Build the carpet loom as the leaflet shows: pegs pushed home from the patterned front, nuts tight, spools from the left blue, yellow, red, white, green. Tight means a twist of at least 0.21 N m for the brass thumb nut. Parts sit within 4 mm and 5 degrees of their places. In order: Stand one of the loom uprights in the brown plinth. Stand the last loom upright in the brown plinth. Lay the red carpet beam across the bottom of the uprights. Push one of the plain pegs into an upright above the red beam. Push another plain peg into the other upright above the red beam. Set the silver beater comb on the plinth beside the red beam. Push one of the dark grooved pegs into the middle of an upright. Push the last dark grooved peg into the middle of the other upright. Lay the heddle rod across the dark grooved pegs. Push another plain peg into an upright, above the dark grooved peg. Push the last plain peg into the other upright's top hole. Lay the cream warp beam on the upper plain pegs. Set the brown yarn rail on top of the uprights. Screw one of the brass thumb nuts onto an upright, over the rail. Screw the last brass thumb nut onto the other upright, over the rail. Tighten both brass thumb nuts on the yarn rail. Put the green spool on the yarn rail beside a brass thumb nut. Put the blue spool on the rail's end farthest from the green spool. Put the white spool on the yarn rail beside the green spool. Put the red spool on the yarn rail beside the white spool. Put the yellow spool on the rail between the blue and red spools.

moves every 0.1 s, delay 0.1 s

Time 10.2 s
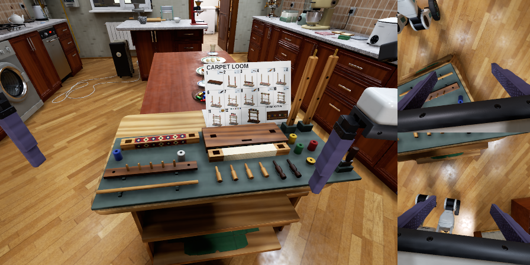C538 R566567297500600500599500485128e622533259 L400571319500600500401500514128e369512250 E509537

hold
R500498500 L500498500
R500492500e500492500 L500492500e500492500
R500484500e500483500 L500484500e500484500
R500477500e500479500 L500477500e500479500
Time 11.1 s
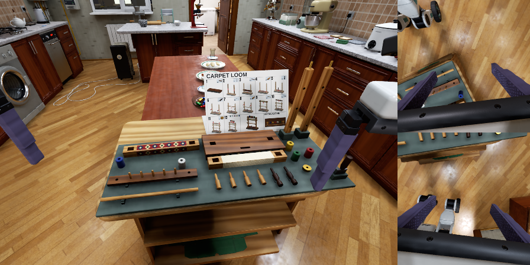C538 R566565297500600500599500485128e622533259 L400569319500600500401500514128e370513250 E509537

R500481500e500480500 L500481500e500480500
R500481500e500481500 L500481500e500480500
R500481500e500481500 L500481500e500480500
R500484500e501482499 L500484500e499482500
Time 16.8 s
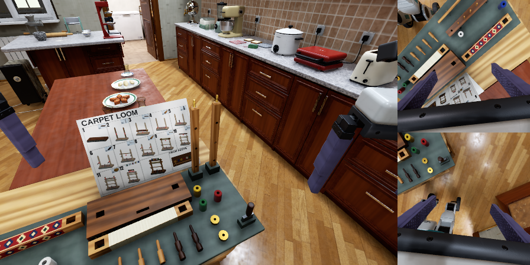C538 R566567297500600500599500485128e623533255 L399571318500600500401500514128e370513254 E509537

B500500578
B500500576
B500500574
B500500570
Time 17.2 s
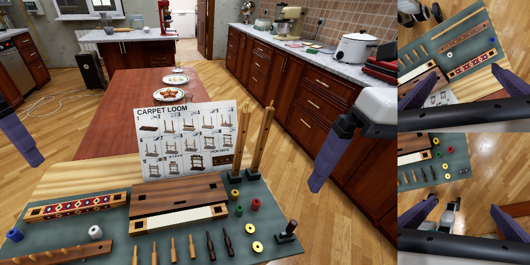C538 R566567297500600500599500485128e623533255 L400571318500600500401500514128e370513254 E509537

B500500564
B500500558
B500500551
B500500542
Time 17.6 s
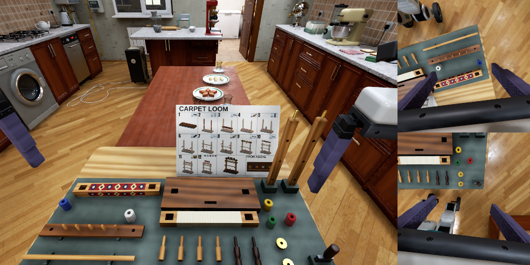C538 R566567297500600500599500485128e623533257 L400571318500600500401500514128e370513253 E509537

R501500499 B500500533
L501500501 B500500523
B500500513
L501500501
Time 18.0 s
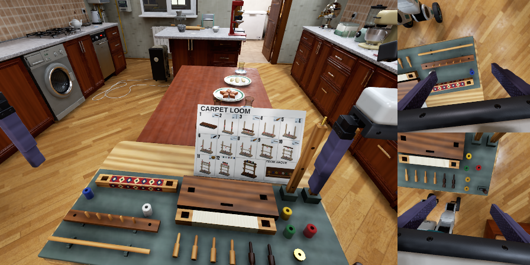C538 R566567297500600500599500485128e622533258 L400571319500600500401500514128e369513251 E509537

L501500500
hold
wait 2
E496505
E483521
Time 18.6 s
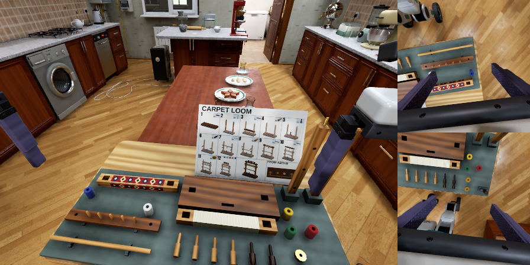C538 R566567297500600500599500485128e622533259 L400571319500600500401500514128e369512250 E509537

E468540
E463548
E472536
hold
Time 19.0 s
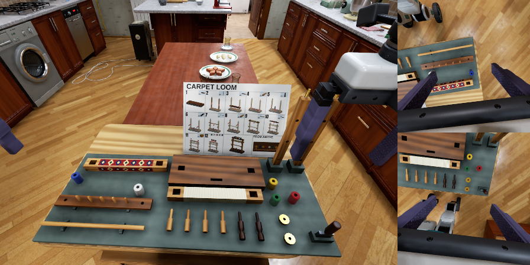C545 R558564305500600500600500496128e618530273 L391568309500600500400500504128e368510238 E503545

hold
hold
hold
hold
hold
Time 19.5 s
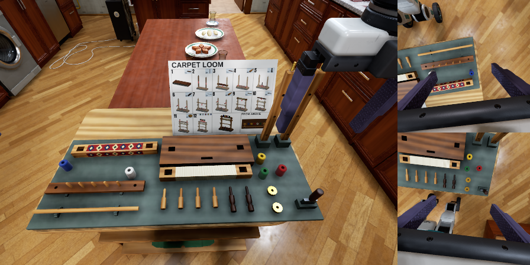C549 R554563309500600500600500501128e616529280 L387567304500600500400500499128e367508232 E500549

hold
L499501500500499500500
L495503501501495499500
L490507502502490497500
L485511502502486495500e494516492
L482516503502481494500e494519493
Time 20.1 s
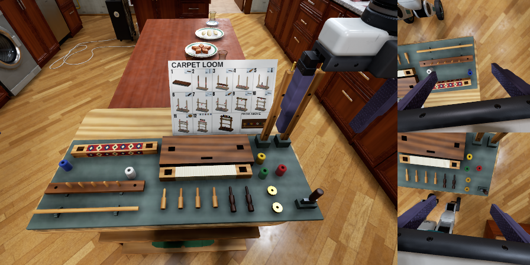C549 R554563309500600500600500501128e616529280 L385568304502600502400502491128e366511231 E500549

L481522504501477493500e493526494
L482529506500475492500e493532496
L485535508500473491500e494537498
L490541510498472490500e496541502
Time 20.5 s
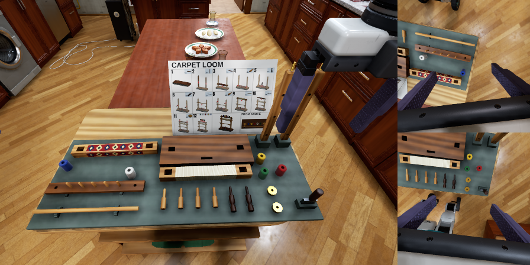C549 R554563309500600500600500501128e616529280 L376578306512599506410514459128e363523228 E500549

L497546514496472489500e498544509
L506551518494474490500e502542515
L516551524494476491500e506541523
L525550527492478492500e510539528
